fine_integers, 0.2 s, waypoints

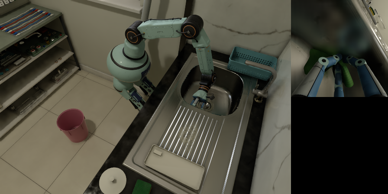R 482 -223 744, 0 -90 -44, -95 -14 28, 5, tips 0 -1 146, 0 15 145, -15 4 140. Base. Camera 543 -959 1714, -31 56 -77, 88 47 -1
48249,-22301,74410,17173,-12432,7774,548,0,-87,14628,3,1539,14474,-1537,429,13999,0,0,0

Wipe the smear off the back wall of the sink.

48121,-22594,73013,17118,-12437,7738,1421,0,2251,12978,-1899,-1129,12326,24,10,13248,1,-2,-1
